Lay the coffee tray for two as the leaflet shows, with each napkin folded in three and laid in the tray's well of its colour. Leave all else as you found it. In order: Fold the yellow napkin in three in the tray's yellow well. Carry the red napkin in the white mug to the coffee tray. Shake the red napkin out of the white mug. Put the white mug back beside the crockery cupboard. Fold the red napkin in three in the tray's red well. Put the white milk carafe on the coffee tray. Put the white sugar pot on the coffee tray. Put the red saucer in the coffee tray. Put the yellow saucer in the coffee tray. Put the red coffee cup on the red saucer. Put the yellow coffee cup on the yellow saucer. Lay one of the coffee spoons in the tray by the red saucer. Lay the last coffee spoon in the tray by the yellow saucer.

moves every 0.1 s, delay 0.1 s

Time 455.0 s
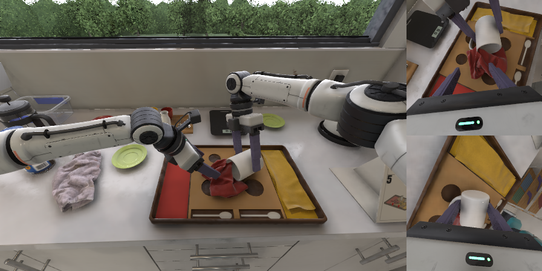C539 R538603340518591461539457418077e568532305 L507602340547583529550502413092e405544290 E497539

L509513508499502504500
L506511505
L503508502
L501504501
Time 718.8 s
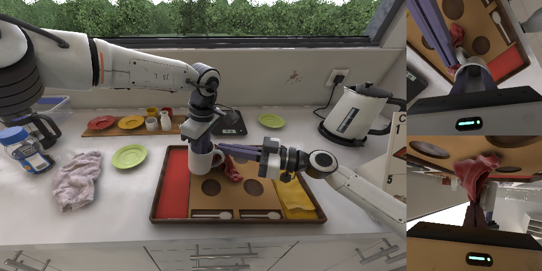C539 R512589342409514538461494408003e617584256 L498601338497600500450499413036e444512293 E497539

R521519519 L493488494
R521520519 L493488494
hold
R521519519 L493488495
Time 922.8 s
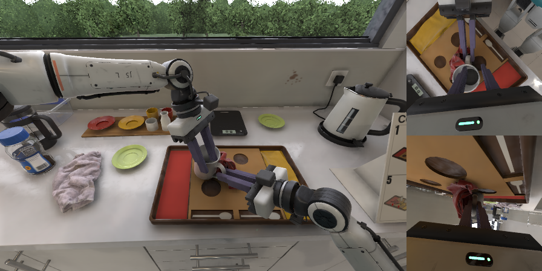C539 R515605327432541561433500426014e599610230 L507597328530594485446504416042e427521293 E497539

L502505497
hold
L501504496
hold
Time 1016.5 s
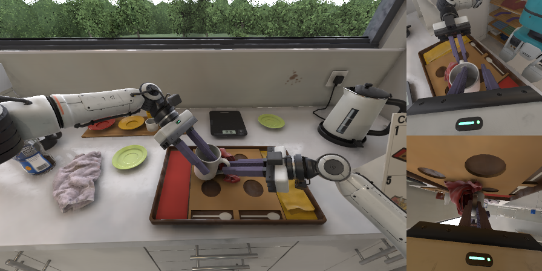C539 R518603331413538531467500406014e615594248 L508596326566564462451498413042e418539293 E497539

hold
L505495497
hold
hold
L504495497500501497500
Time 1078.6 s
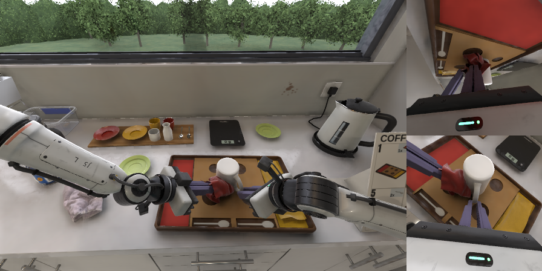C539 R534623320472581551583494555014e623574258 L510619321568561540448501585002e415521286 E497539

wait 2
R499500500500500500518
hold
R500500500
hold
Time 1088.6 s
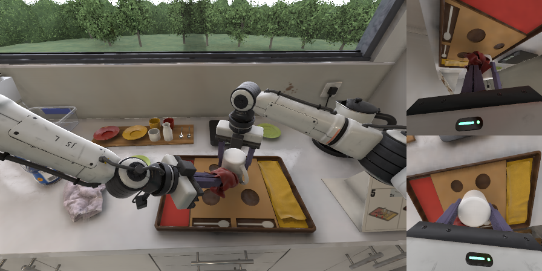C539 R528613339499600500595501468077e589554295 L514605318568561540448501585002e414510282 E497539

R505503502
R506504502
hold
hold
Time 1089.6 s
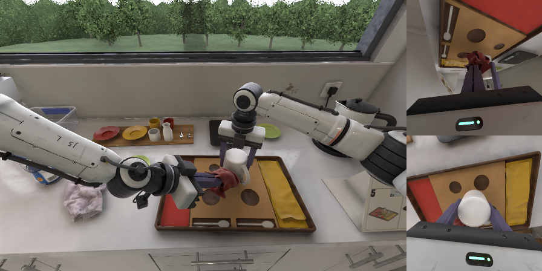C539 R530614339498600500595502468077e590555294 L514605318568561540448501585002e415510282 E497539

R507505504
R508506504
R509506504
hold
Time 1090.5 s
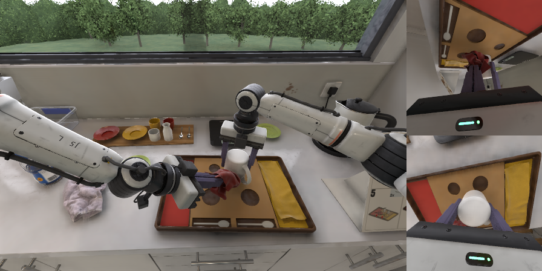C539 R531615340497600499595502467077e591555294 L514605318568562540448501585002e415510283 E497539

R511507505
R511507505
R511507505
hold
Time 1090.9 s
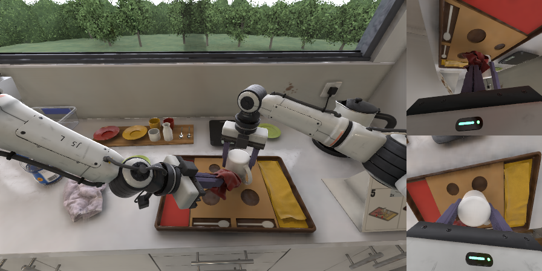C539 R532616341497600498594503467077e591556294 L514606318568562540448501585002e416510283 E497539

R510506505
hold
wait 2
R511507505
R512508506
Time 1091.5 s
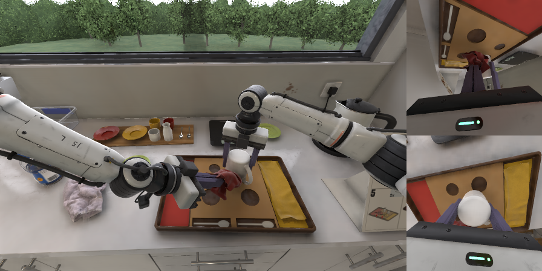C539 R532616341496600498594503467077e591556294 L514606318568562540448502585002e416510283 E497539

R513508506
R514509506
R514509506
R514509506
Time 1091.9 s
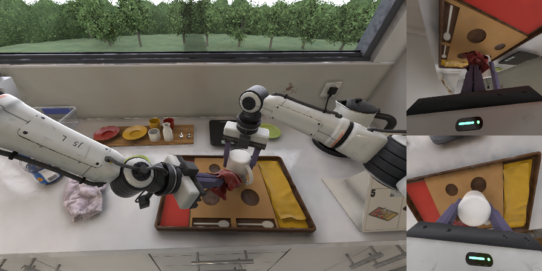C539 R533617341496600497594503467077e592556293 L515606318568562540448501586002e416510283 E497539

R509507505
hold
hold
hold
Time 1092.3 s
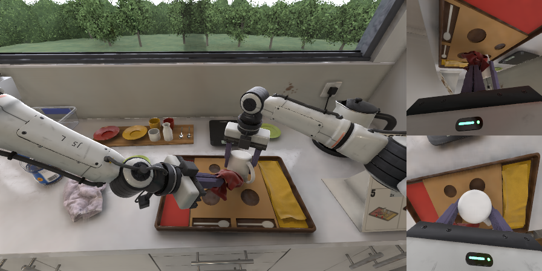C539 R534617342497600498594503467077e592556293 L515606318568562540448502586002e416510283 E497539

R512506505
R513507505
R514508505
R514509506
R515510506
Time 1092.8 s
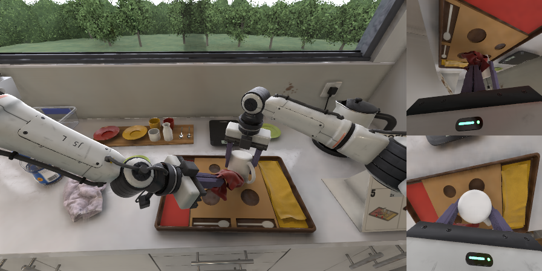C539 R535618342496600498594503467077e592556293 L515606318568562540448501586002e416510283 E497539

R515510506
R515509506
hold
hold
R515509506
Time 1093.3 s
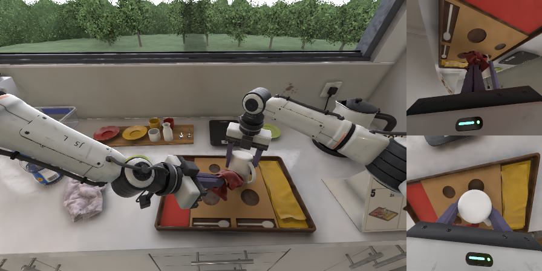C539 R535618342496600497594503466077e592557293 L515606319568562540448502586002e417510283 E497539

R516510506
R517510507
R518511507
R516511506
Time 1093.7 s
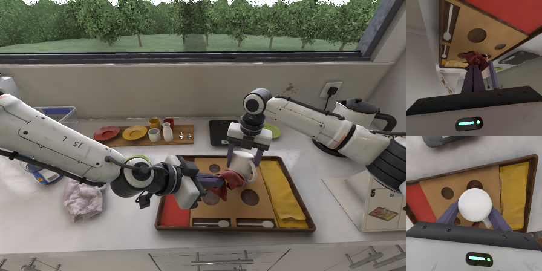C539 R536616349496600499594503466078e592554298 L514602324568561540449501586002e415507289 E497539

R514512503503498497490
R510510502502498497490
R507507500501498497490
R507507500501499498490
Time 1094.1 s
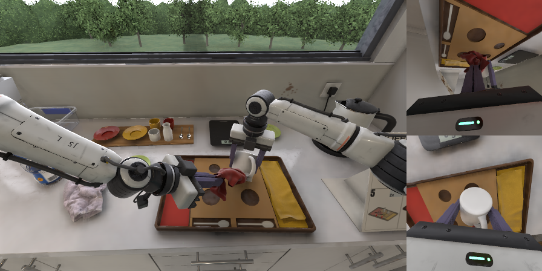C539 R538617350498600501594503467076e593554297 L513602324568561540448501586002e414507289 E497539

R507507500501499498490
hold
hold
hold
hold
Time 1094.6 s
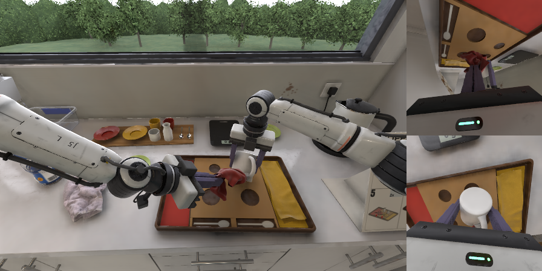C539 R539617350497600502594503467076e594554297 L513601324568561540449501586002e414507288 E497539

R507508501500499498500
hold
hold
R506506500500499498500 L497497499
R506504501499500500500 L496495499
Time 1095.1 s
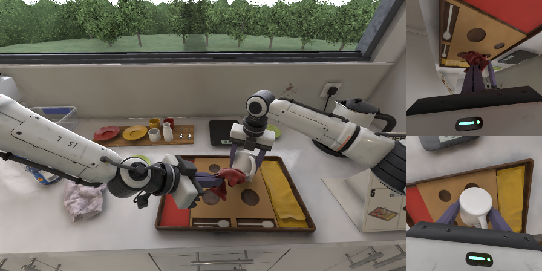C539 R539617350497600501594503467076e594554297 L513601324568561540449501586002e414507288 E497539

R506500501498502502500 L495491500500501499500
R505495502498504504500 L494488501
R505490504498505505500 L493485501501501499500
R505489504497505505500 L493484501
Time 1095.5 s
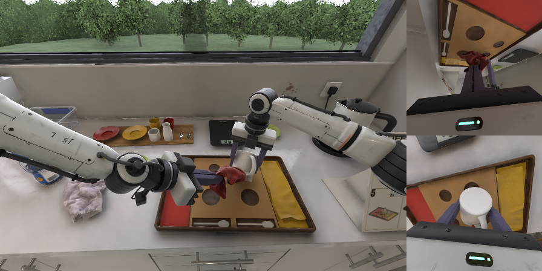C539 R539618344492600496592506462076e595557291 L513601319569560540449502586002e413508280 E497539

R505490504497504505500 L494485501
R505491504498503505500 L493486501500501499500
R506493504499503503500 L493489500
R506497503500502501500 L494492500501500499500
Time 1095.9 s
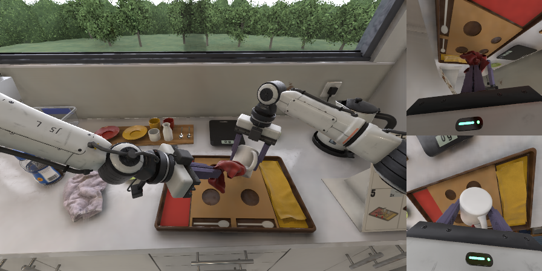C539 R539613345482598492588512454076e596556291 L512596320570560539450502587002e411505278 E497539

R506500503501500500500
hold
hold
R507500502501500500500 L496496498
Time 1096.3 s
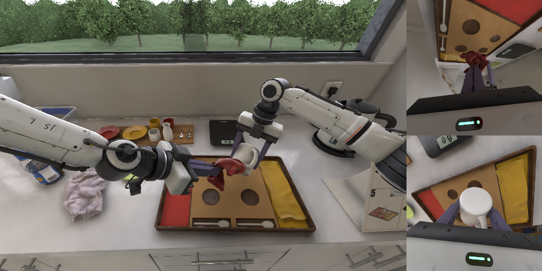C539 R538612345480598492587513453076e596556291 L512595321570559539450501587002e410505277 E497539

R507498502500501501500 L495494499
R506495503499502503500 L495490500500501499500
R505493504498503504500 L494487501
R505491504497504505500e504495499 L493485502501501499500
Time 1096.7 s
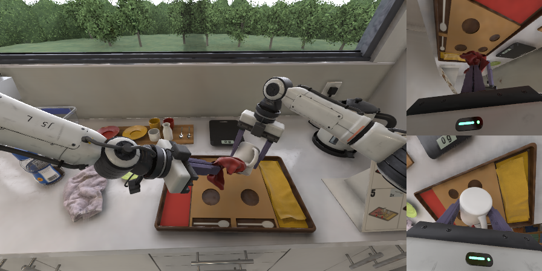C539 R538610345476597490585516449076e597556291 L512593321571559539451502587002e409503276 E497539

R505490503497505505500 L493485503
R505490503497505505500 L494485503
R505491504498504505500 L494486502501500499500
R506494503499503504500 L494490501
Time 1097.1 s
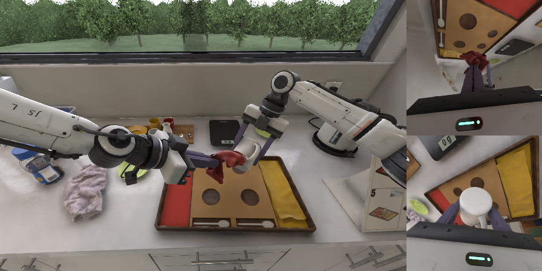C539 R538605345466593487578520441076e598554291 L511588323571559539452501588002e408500273 E497539

R506497503499502502500 L495493500500501499500
L495495500
hold
hold
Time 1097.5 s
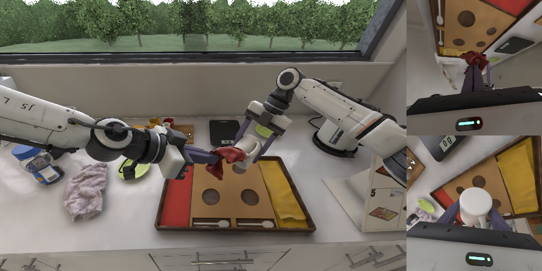C539 R538603346463592486576521438076e598555291 L510586324572558538452502588002e407500273 E497539

hold
hold
R506501502500500500500 L496497499
R505501502500501502500 L495497500501500499500
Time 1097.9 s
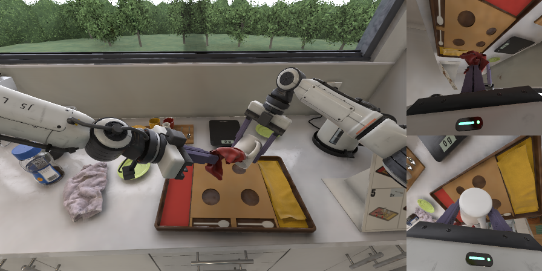C539 R538603346462592486576522438076e598555291 L510586324572558538453501588002e407500273 E497539

R505501502499502503500 L495496501
R504500502498503504500 L494496502
R504499502497505506500 L493495503501501499500
R503499502496505506500 L493495504
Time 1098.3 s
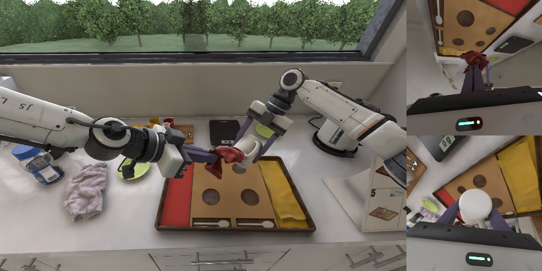C539 R538603346456588485571524434076e599556289 L509585324572558538453501588002e405501272 E497539

R502499502497505506500 L494496504
R502499502497505505500 L495496503500500499500
R503499501498503504500 L496496502
R503499501499502502500 L496497501501501499500
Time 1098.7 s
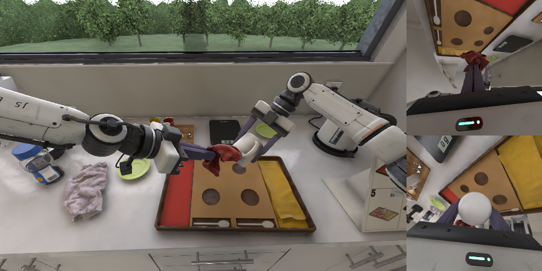C539 R537602346447583484563526427076e600558289 L508584326573557537454501589002e404502272 E497539

hold
hold
R504501501
hold
hold
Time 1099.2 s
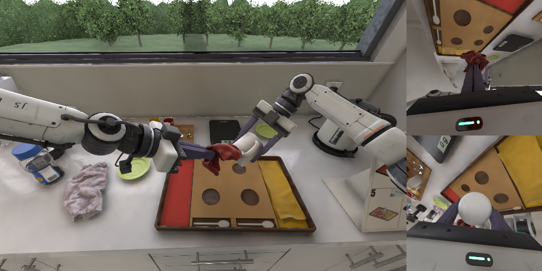C539 R537602346445582484561527426076e600558288 L508584326574556537455501589002e403503272 E497539

R503501500500500501500 L496498500
R502500499499500502500 L495497500
R501499498498501505500 L494496499500501500500
R500498497497502507500 L493495499
R500497497497503508500 L492495499500502500500
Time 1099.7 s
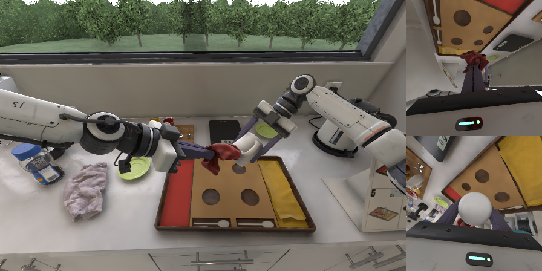C539 R536602345440578483559528424076e601560287 L507584326574556536456501590002e402503271 E497539

R500497497497503508500 L492495499501502500500
R500497496496503509500 L492495499501502500500
R500498496496503509500 L492495499500502500500
R500497497497503509500 L492495499500502500500
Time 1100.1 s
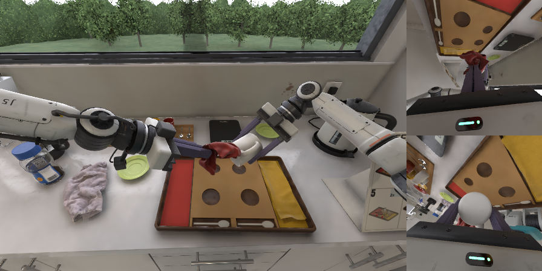C539 R534600344430569482551530419076e604564285 L505582326575557534458501591002e400503269 E497539

R501497497497502508500 L492495499
R502498498497501506500 L492496499500501500500
R504499499498501504500 L493497499
hold
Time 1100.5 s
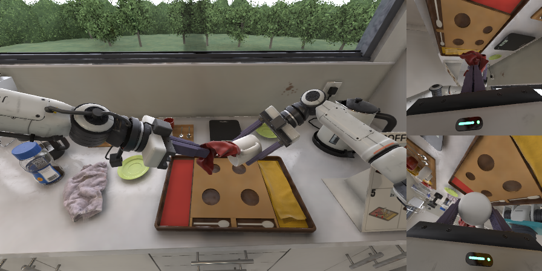C539 R533599342422560482544532416076e605566283 L504581325576557532460501592002e398503268 E497539

hold
R505500501
hold
hold
L495497499501500499500
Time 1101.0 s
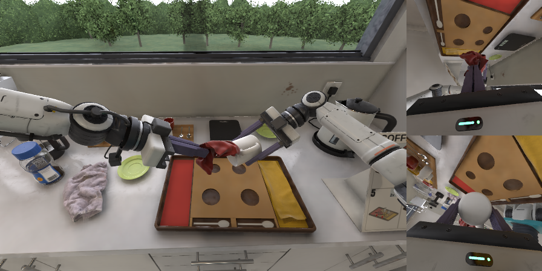C539 R533599342422560482544532416076e605566283 L504581325576557532461501592002e398503268 E497539

R505500501500499501500
R505500500500500502500 L495499500
R504501499499501504500 L495500500500501500500
R502502498498502506500 L494500499
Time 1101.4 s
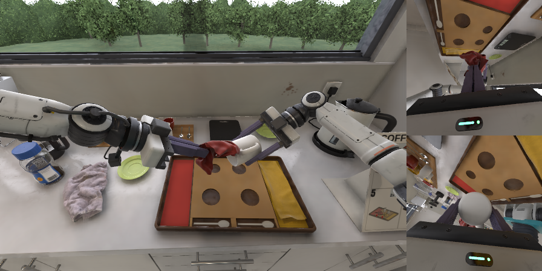C539 R532599342421558482543532415076e606568282 L503582325576557532461501592002e398504268 E497539

R501502497497502508500 L493501499500501500500
R500502496496502509500 L493502499500502500500
R499501497496503510500 L493502500500502500500
R500501497496503510500 L492502500501502500500
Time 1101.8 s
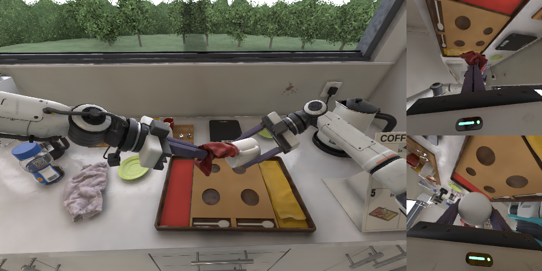C539 R530600340414548483536532412076e606572279 L502583325577557529464501593002e396506269 E497539

R500501496496503510500e503509493 L493502500501502500500
R500501496496503510500e502508493 L493502500500502500500
R501500497497502509500e500508494 L493502500
R502499498498501506500e500506497
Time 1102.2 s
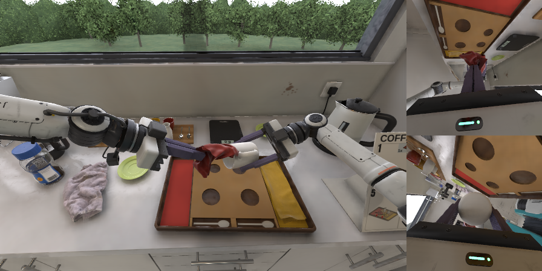C539 R528601338408535485527531409076e607576275 L501584325577557527467501594002e395508269 E497539

R503499499498500504500 L495500500500500500500
hold
R504499501500500502500
hold
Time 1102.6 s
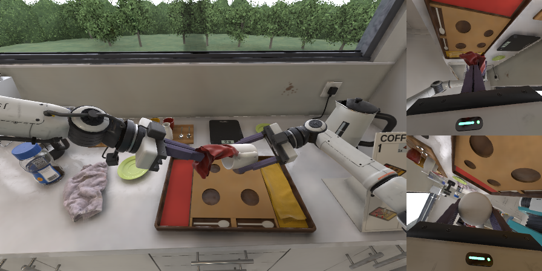C539 R528601337406532485525530408076e607577275 L501585325578557526467501594002e395508269 E497539

hold
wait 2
L494498500
L493498500
L493498500
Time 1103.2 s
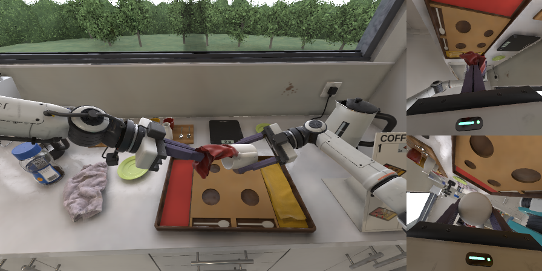C539 R528601337406532486525531408076e607577275 L500585325578557526467501594002e394508268 E497539

L492498500
L492498500
L492498500
R507499501 L492499500
